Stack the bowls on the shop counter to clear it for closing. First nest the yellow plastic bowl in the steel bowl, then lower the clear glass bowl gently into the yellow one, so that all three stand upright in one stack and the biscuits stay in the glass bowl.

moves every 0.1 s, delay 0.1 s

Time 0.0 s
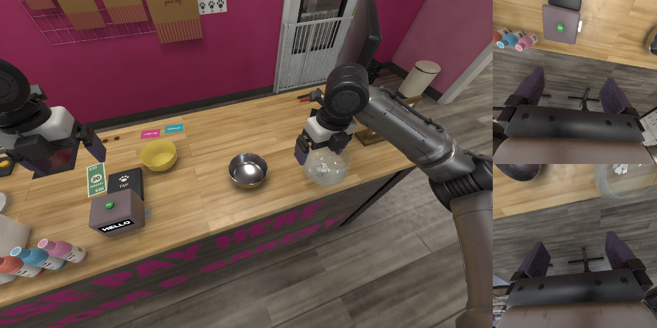C553 R543599328500600500595501532094e611587296 L409583309501600500595499531094e379570242

hold
B500500504
B500500515
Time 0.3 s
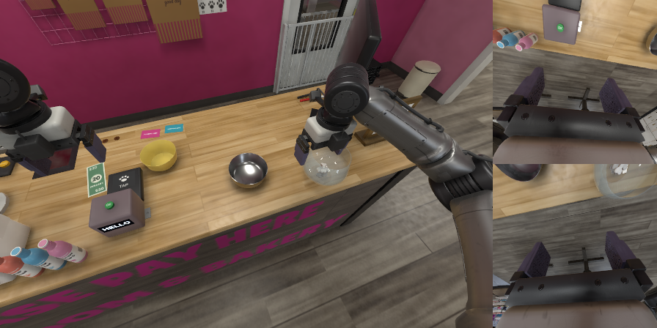C553 R542599328500600500595500532094e610587296 L408583309501600500595499532094e378570241

B500500530
B500500546
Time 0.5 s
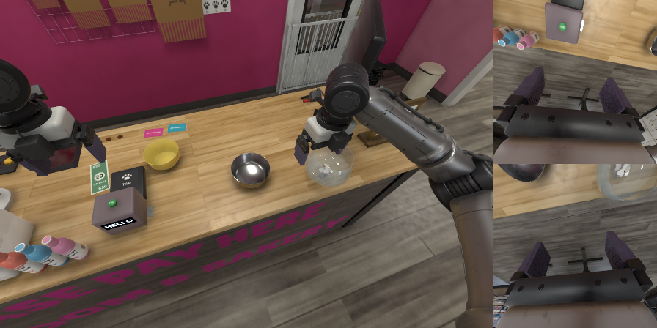C553 R543599333500600500593500536094e612587304 L410583309501600500594499535094e382570240

B500500558
B500500568
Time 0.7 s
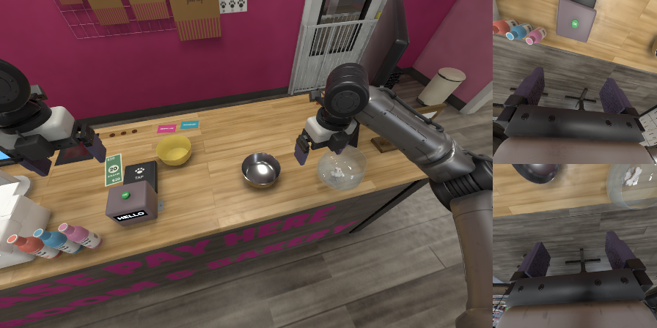C554 R542601332500600500594501534094e613589299 L409585310501600500594499534094e381572245

B500500574
B500500577
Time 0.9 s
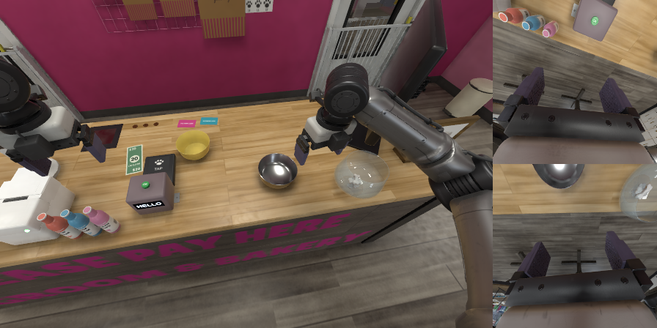C553 R544598335500600500593501536094e617586302 L411582310501600500594499535094e385569245

B500500576
B500500572
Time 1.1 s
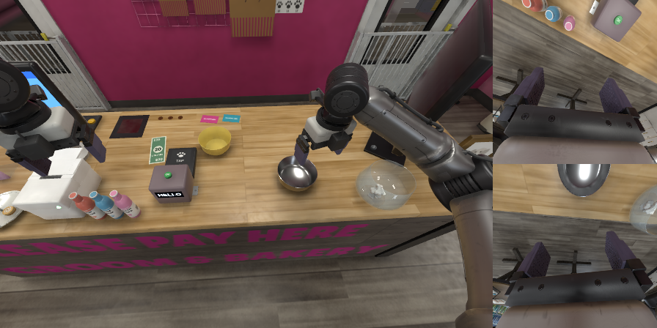C553 R535599331500600499594501535094e607587298 L402584307501600500594499535094e375571242

B500500565
B500500554
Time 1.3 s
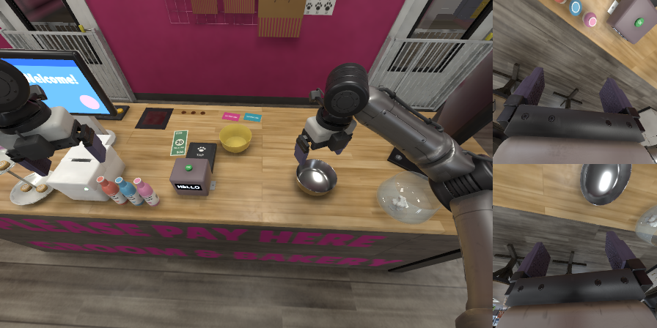C554 R541597335500600499593501537094e611585307 L409582308501600500593499537094e383569239

B500500540
B500500525
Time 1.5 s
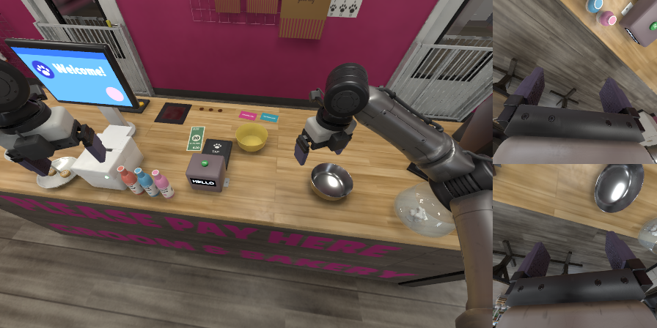C553 R539599334500600499593501537094e609587306 L406583309501600500593499536094e380570240

B500500511
hold
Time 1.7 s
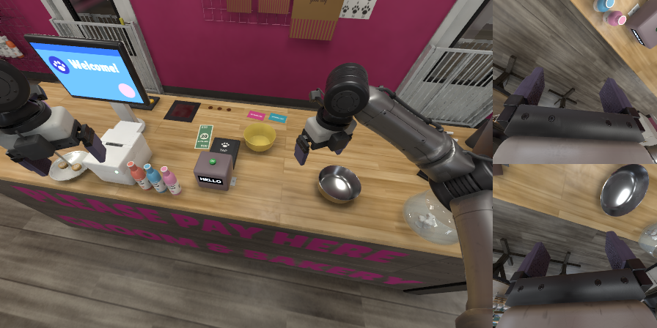C553 R543599334500600499594500533094e612587303 L409583314501600500594499533094e380570246

hold
hold
